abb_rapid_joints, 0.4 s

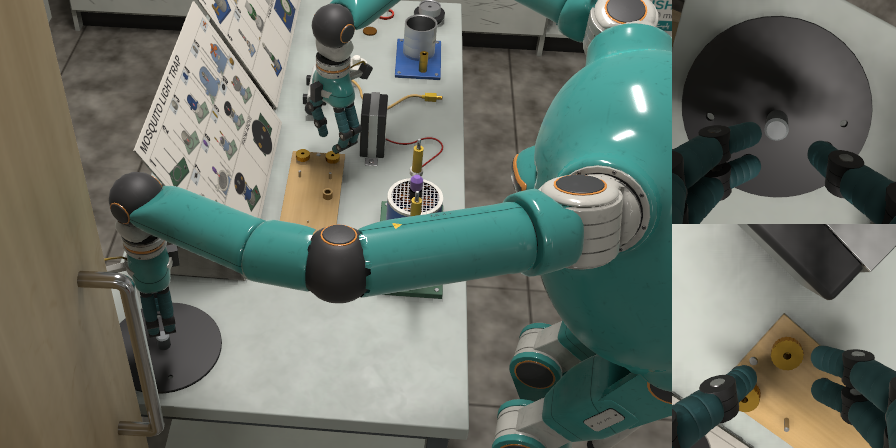R joints 113 54 -87 94 98 -79 -85, 532 -114 64, 0 0 -100, -85 52 0, 34, tips 0 -26 145, 12 25 147, -12 25 146. L joints 103 64 -79 56 -82 85 -41, 637 380 70, 0 0 -100, 57 -82 0, 29, tips 0 24 146, 12 -22 147, -12 -22 146. Torso joints 406. Base. Camera 102 1163 1140, 23 -68 -69, -95 -32 1
T_ROB_R: MoveAbsJ [113.4,53.8,-87.3,93.7,97.7,-78.7,-85.1], vmax, fine, tool0;
T_ROB_R: g_MoveTo 34.2;
T_ROB_R: Set_thumb [0.0,-26.2,145.3];
T_ROB_R: Set_index [11.5,25.1,146.7];
T_ROB_R: Set_middle [-11.5,25.0,146.3];
T_ROB_L: MoveAbsJ [103.2,64.3,-79.5,55.7,-81.9,85.0,-40.9], vmax, fine, tool0;
T_ROB_L: g_MoveTo 29.2;
T_ROB_L: Set_thumb [0.0,24.0,145.8];
T_ROB_L: Set_index [11.5,-22.3,146.7];
T_ROB_L: Set_middle [-11.5,-22.3,146.2];
Set_torso [405.8];
Set_base [0.0,0.0,0.0];

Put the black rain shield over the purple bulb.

T_ROB_R: MoveAbsJ [113.5,53.8,-87.4,93.7,97.7,-78.9,-85.1], vmax, fine, tool0;
T_ROB_R: g_MoveTo 34.4;
T_ROB_R: Set_thumb [0.0,-26.3,145.3];
T_ROB_R: Set_index [11.5,24.5,146.6];
T_ROB_R: Set_middle [-11.5,25.1,146.2];
T_ROB_L: MoveAbsJ [101.7,64.2,-79.5,56.0,-82.1,83.5,-40.9], vmax, fine, tool0;
T_ROB_L: g_MoveTo 28.7;
T_ROB_L: Set_thumb [0.0,24.0,145.9];
T_ROB_L: Set_index [11.5,-22.4,146.8];
T_ROB_L: Set_middle [-11.5,-22.9,146.2];
Set_base [-0.1,-0.1,0.0];
